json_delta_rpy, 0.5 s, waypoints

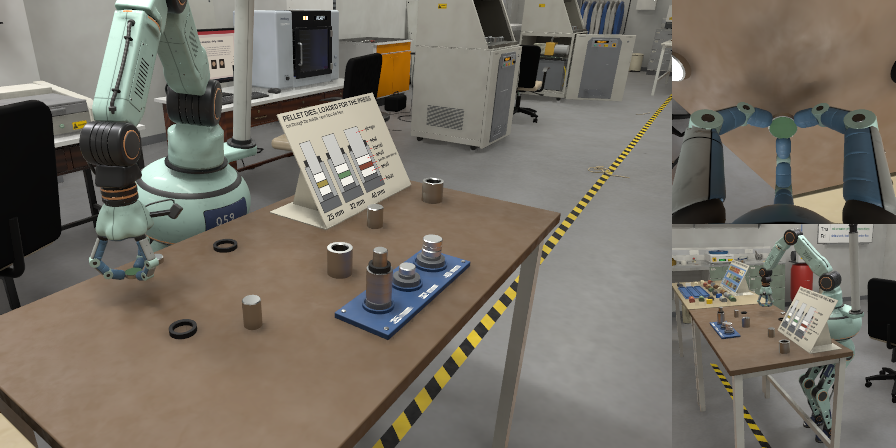R 273 -404 43, 0 0 -100, 57 -82 0, 27, tips 0 -23 132, 18 10 133, -19 10 133. Base. Camera 1091 -843 511, -56 73 -39, 79 61 0

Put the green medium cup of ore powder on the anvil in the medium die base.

{"arm": {"position": {"x": 142.1, "y": 118.6, "z": 35.3}, "rotation": {"roll": 0.3, "pitch": 0.0, "yaw": 0.1}, "grip": 0.09, "thumb": {"thumb_x": 0.0, "thumb_y": 1.9, "thumb_z": -0.9}, "index": {"index_x": -4.7, "index_y": -2.4, "index_z": -2.3}, "middle": {"middle_x": 4.6, "middle_y": -2.3, "middle_z": -2.2}}, "base": {"forward": -0.2, "left": 0.1, "turn_left": 0.0}}
